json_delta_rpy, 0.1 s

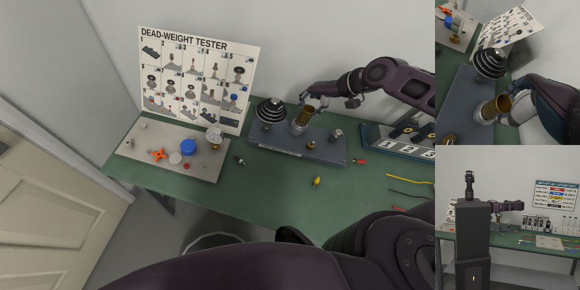R 454 -391 137, 0 0 -100, 86 51 0, 33, tips 12 15 104, 20 61 106, 6 60 105, -9 36 47, -18 35 43. Base. Head -12 58. Camera 118 -19 568, 52 -11 -85, -21 -98 0

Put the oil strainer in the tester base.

{"arm": {"grip": 0.22}}
